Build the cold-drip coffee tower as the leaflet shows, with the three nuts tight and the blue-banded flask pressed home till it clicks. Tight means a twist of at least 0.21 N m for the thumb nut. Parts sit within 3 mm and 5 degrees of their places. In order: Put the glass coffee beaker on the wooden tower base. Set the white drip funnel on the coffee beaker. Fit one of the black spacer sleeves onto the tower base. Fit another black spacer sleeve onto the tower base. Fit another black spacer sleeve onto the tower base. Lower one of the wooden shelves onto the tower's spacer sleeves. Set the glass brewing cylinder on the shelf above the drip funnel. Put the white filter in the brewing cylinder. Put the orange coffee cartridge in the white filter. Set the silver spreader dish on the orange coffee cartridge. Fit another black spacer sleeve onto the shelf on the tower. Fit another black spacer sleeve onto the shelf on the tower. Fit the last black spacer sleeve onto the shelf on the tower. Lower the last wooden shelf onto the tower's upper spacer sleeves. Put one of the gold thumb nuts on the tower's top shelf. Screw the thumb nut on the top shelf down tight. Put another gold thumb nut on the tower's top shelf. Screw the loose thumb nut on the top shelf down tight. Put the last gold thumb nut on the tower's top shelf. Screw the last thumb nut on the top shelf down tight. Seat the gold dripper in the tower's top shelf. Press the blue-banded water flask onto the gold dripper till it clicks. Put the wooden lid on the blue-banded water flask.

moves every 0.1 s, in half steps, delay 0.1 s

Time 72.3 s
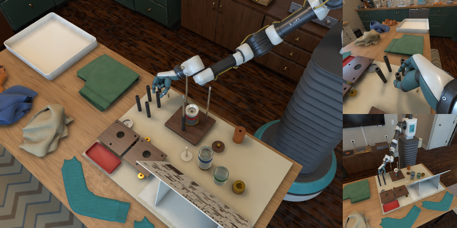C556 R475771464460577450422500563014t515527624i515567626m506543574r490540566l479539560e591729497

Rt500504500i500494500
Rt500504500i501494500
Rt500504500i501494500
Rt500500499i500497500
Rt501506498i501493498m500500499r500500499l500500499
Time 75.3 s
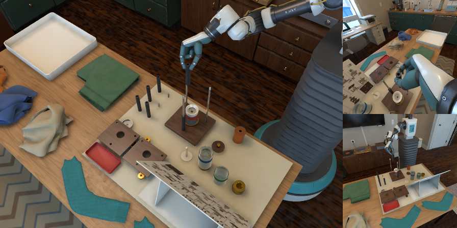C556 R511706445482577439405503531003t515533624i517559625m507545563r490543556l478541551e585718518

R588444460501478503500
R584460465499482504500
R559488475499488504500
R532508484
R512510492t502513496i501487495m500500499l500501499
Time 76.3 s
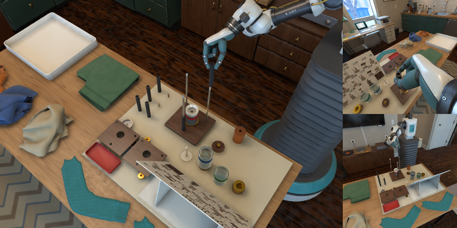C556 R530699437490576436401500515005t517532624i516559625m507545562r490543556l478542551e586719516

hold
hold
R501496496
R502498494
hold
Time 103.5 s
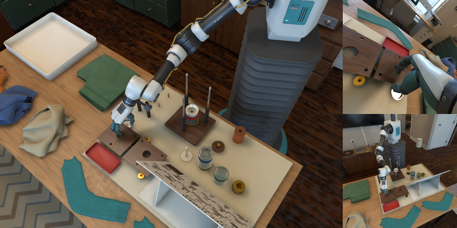C556 R439781424500600500422500437051t515513624i523579626m506579625r490540566l479539559e508726498

R494536499
R493538498
R492532496
R492518496
hold
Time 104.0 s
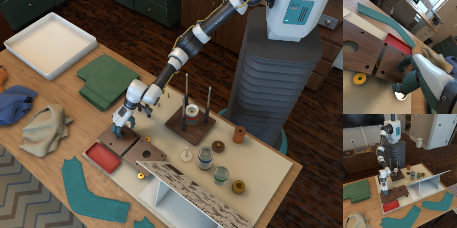C556 R438788424500600500422500437051t515514624i523579626m506580625r490540566l479539559e510728495

hold
Rt500505500i500495500m500495500
R495506497
Rt500505500i500495500m500495500
Rt500504500i500494500m500495500
Rt500504500i500494500m500495500
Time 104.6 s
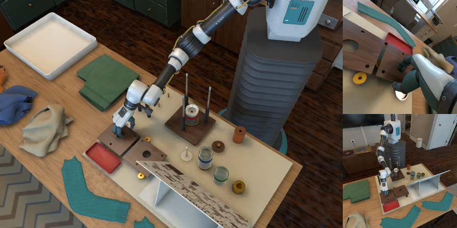C556 R439789424500600500422500437042t515518624i523575626m506575625r490540566l479539559e510728495

Rt500504500i500494500m500495500
Rt500499500i500494500m500495500
Ri500494500m500495500
Ri500494500m500500499
Ri500494500m500501500
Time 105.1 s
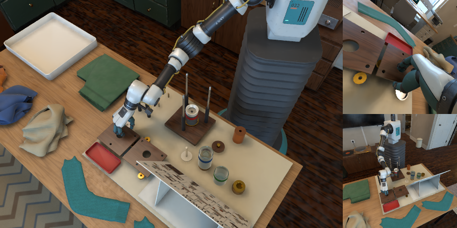C556 R439788424500600500422500437033t515519625i523566626m506568626r490540566l479539559e510728495

Rt500505499i500498499m500498499
Rt501514498i500495498m500493499r500500498l500500499
Rt502523495i499491497m499489497r500500497l501500497
Rt502525494i498489496m499489496
Ri498488496r500500497l501501497
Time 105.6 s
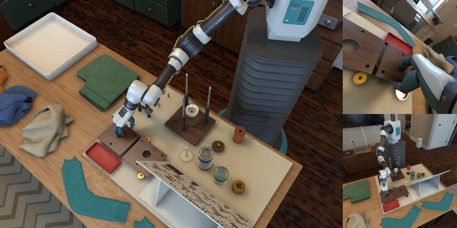C556 R439789424500600500422500437029t515521624i524563626m506567625r490540564l479539558e510728495

R493494495t502524494i498487496m500488496r500500497l501500498
R497470490l500500498
R505446481499498498500r500500497l500500498
R521430465497494497500
R535424454499490496500r500501497l500501498
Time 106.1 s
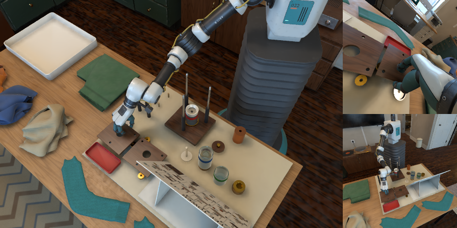C556 R440782422500600500423500437028t515521624i524563626m507566625r491540560l479540554e509727497

R545422451501488494500
R551422451501488494500
R554424456500488497500r499501498l500501498
R557424462500488497500
R557422469502486499500
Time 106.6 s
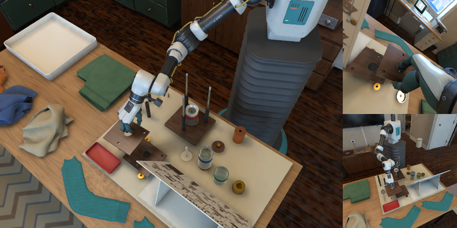C556 R453761411504600499430502429028t515521624i524563626m507566625r490541557l479541552e506724497

R560420472502484499500r500502499
R561422476502484499500
R564422477501482502500
R566424480500482503500
R566426483500482503500
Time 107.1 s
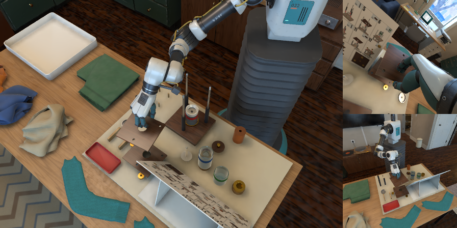C556 R471740405503600501440503420028t515521624i524563626m507565625r490543556l478541551e505721494

R567424487499482506500
R562426488499482506500
R552436491498484504500
R538454493497488503500
R516478495
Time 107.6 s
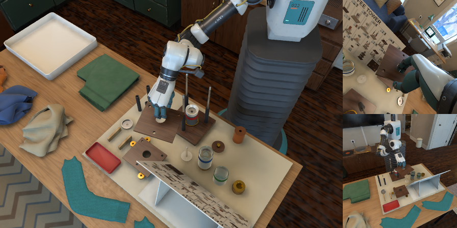C556 R488720403498600500454499411028t515521624i524563626m507565625r490543556l478541551e507721487

R502496496500498500500
hold
hold
hold
hold
R499502496
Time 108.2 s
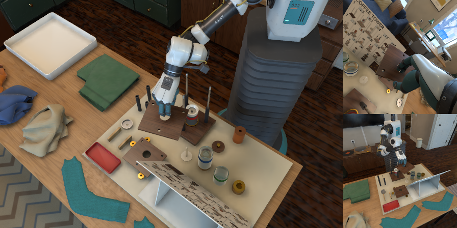C556 R491717402497600499456498410028t515521624i524563626m507565625r490543556l478541551e507721485

hold
hold
Rt504525494
hold
hold
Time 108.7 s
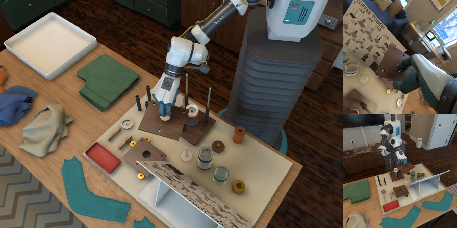C556 R491717402497600499456498410028t516521625i524563626m507565625r490543556l478541551e507721485

B501505494
B502515482
B503527468
Rt501524493 B505539455
B508548444
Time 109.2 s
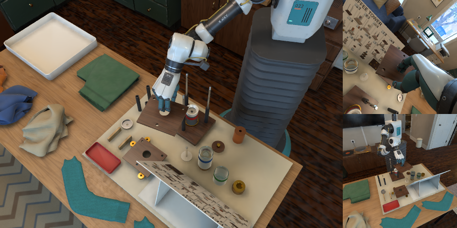C556 R491717409497600500450498413028t517521625i524563626m507565625r490543556l478541551e513721488

B509555435
B510558430
B511560428
B511560428
B509557433
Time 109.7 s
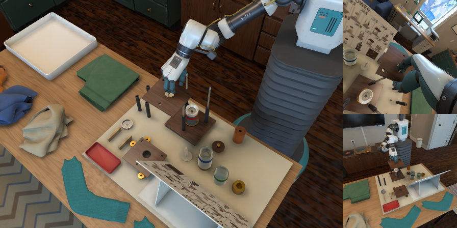C556 R498718431498600500430499429028t516521624i524563626m507565625r490543556l478541551e540722502

B508551440
B506542451
B505532462
B503520476
hold
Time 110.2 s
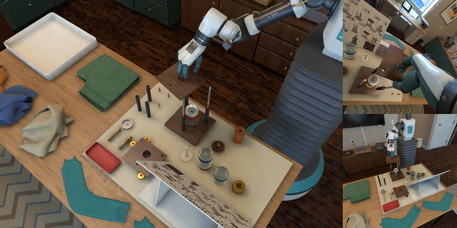C556 R511717445497600501417498444028t516521624i524563626m507565625r490543556l478541551e565721510

hold
hold
hold
hold
hold
